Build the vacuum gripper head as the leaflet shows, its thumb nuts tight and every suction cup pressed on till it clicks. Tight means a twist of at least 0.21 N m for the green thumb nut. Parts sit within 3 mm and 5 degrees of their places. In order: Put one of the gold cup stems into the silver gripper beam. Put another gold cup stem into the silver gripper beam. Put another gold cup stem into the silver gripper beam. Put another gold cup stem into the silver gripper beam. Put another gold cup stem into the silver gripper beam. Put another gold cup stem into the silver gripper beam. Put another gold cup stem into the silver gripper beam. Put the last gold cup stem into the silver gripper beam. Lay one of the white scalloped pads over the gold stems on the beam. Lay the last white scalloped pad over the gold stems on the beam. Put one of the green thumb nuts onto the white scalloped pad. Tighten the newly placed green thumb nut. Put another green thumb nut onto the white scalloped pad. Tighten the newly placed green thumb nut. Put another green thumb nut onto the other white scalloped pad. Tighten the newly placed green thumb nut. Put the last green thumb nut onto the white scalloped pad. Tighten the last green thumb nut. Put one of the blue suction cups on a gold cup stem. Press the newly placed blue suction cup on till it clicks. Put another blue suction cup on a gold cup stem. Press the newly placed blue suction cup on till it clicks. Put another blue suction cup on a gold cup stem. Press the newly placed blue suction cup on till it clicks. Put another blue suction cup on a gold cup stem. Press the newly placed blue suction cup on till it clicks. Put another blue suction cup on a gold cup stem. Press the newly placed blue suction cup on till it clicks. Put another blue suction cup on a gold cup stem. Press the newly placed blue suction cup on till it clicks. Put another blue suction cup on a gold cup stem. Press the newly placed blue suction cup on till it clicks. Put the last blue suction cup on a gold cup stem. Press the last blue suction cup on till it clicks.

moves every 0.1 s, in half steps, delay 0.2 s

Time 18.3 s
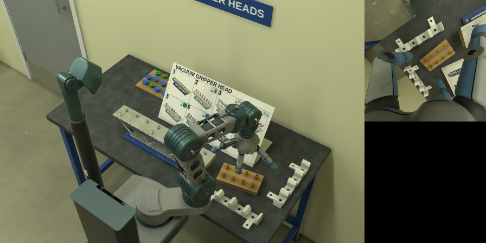C545 R548835521500600500540500592085t500447657i623500639m500551657r377500639e491758479

R507532516500536498500t500503500i501500500m500496500r499500500
R507532516500536500500t500505500m500495500e515498515
R505534515500536500500t500512500m500489500e517498516
R506532513500536500500m500489500
R506532513502538498500t500512500m500489500
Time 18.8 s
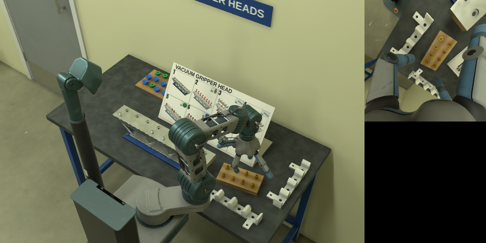C545 R550843525500600499568501573069t500456657i624500638m500543657r376500638e494757484

R506534513502538498500t500504499m500494499
R506544513500530500500t500510497i497500503m500485495r503500503
R509560516500520500500t500504500i500500499m500496500r500500499
R509576518500510500500t500502501
R507584516t500499501i501500499m500501501r499500499
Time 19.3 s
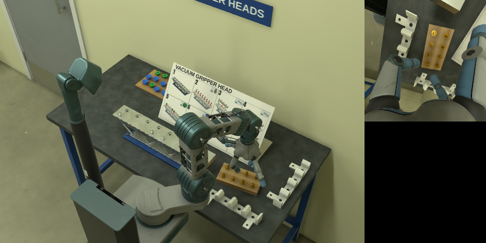C545 R552854529500600500587500549036t500472656i623500639m500527655r377500639e499757490

R504576511500500498500t500509497i498500502m500486495r502500502
R502558509t500503499i499500500m500496499r501500500
R501534504t500507497i497500503m500490496r503500503
R502514502t500495503i501500499m500508504r499500499
Rt500495502
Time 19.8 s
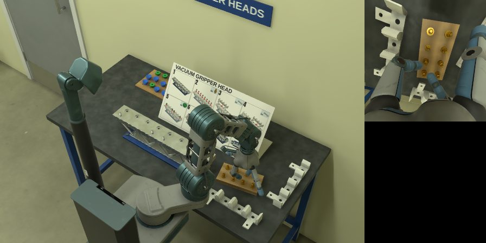C545 R553872532500600500589501546024t500477655i623500639m500520654r377500639e510758501

Ri502500498r498500498
hold
R500502500m500499500
R500514500t500503499i499500501m500494498r501500501
R500526500t500503500i500500499m500498500r500500499
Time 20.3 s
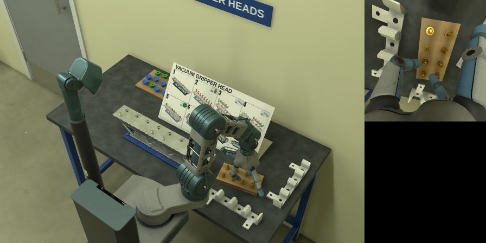C545 R553873532500600500589500546035t500472657i624500639m500527658r376500639e511758502

R500534502t500503499i499500500m500495498r501500500
R498534500t500502501i501500499m500500501r499500499
R498532500t500502499i500500501m500495498r500500501
R500526500t500501501i501500499m500501501r499500499
R500516500t500503499i499500501m500495498r501500501
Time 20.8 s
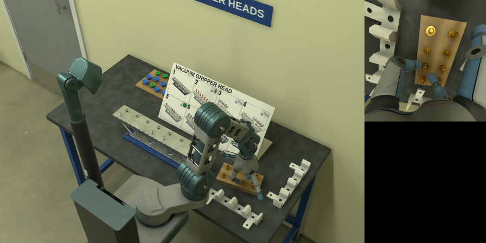C545 R553880532500600500589500546028t500476657i624500638m500522657r377500638e515760505

Rt500498501i500500499m500502501r500500499
Rt500499500m500502501
Rt500499501i501500499r499500499
Rm500502501
Rt500504501m500496501
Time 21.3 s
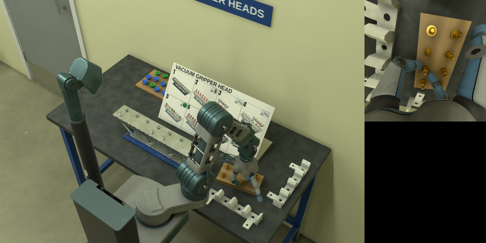C545 R553883532500600500589500546026t500476657i623500638m500522657r377500638e518761507

Rt500504500
Rt500505500m500495500
Rt500506500m500494500
Rt500505500m500494500
Rt500505500m500495500
R500502500t500506500m500494500
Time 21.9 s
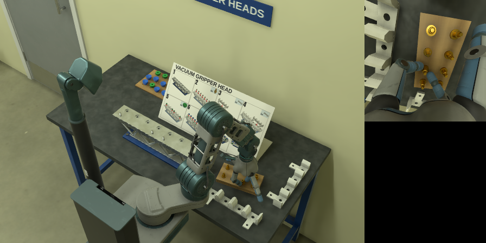C545 R553883533500600500589500546018t500481657i624500638m500519658r376500638e518761507

Rt500502499m500496498
Rt500505497i497500503m500491495r503500503
Ri494500505r506500505
R500496500t500507497i493500506m500490495r507500506
R500488500t500507497i494500505m500489495r506500505
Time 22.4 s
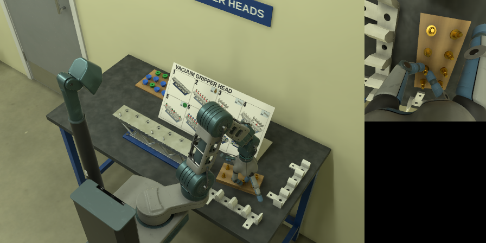C545 R553883533500600500589500546009t500486658i624500638m500514658r376500638e518761507

R500484500t500508497i493500505m500488495r507500505
R500484500t500508496i493500505m500486493r507500505
R500484500t500509495i493500505m500485492r507500505
R500482500t500510495i493500505m500484491r507500505
R500478502i493500505m500483491r507500505
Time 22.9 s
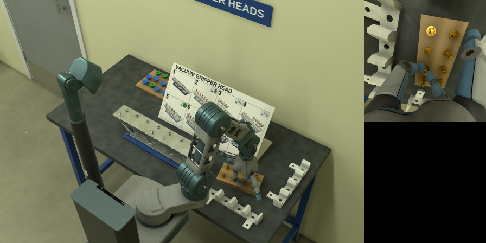C545 R553880532500600500589500546007t500487658i614500646m500513658r386500646e516760505

R500474502t500511495i494500504m500482490r506500504
R502470500t500512494m500481489
R500470500
R500480500
Rt500512493i498500501m500480488r502500501
